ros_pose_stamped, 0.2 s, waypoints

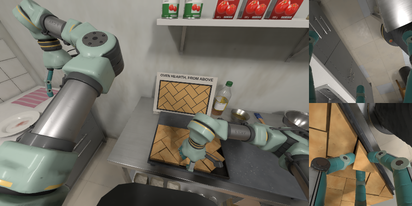R 357 -106 112, 0 0 -100, -43 90 0, 23, tips 0 -18 146, 19 11 147, -17 10 146. L 485 435 379, 0 0 -100, 0 -100 0, 142, tips 0 82 147, 71 -41 147, -71 -41 147. Base. Camera 112 13 627, 77 11 -63, 14 -99 0
right_pose: {position: {x: 0.3566, y: -0.1062, z: 0.1124}, orientation: {x: -0.219, y: 0.976, z: 0.001, w: 0.002}}
right_gripper: {position: 0.0235}
right_thumb: {thumb_x: 0.0000, thumb_y: -0.0181, thumb_z: 0.1460}
right_index: {index_x: 0.0186, index_y: 0.0109, index_z: 0.1467}
right_middle: {middle_x: -0.0168, middle_y: 0.0100, middle_z: 0.1465}
left_pose: {position: {x: 0.4852, y: 0.4345, z: 0.3790}, orientation: {x: 1.000, y: 0.000, z: -0.001, w: 0.000}}
left_gripper: {position: 0.1421}
left_thumb: {thumb_x: 0.0000, thumb_y: 0.0820, thumb_z: 0.1466}
left_index: {index_x: 0.0711, index_y: -0.0410, index_z: 0.1465}
left_middle: {middle_x: -0.0711, middle_y: -0.0410, middle_z: 0.1465}
base: {forward: 0.0000, left: 0.0000, turn_left: 0.000}

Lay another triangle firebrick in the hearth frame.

right_pose: {position: {x: 0.3577, y: -0.1052, z: 0.1082}, orientation: {x: -0.222, y: 0.975, z: 0.001, w: -0.002}}
right_gripper: {position: 0.0091}
right_thumb: {thumb_x: 0.0000, thumb_y: -0.0109, thumb_z: 0.1431}
right_index: {index_x: 0.0066, index_y: 0.0045, index_z: 0.1415}
right_middle: {middle_x: -0.0059, middle_y: 0.0057, middle_z: 0.1415}
left_pose: {position: {x: 0.4851, y: 0.4341, z: 0.3792}, orientation: {x: 1.000, y: 0.000, z: -0.001, w: 0.000}}
base: {forward: 0.0000, left: -0.0001, turn_left: -0.001}
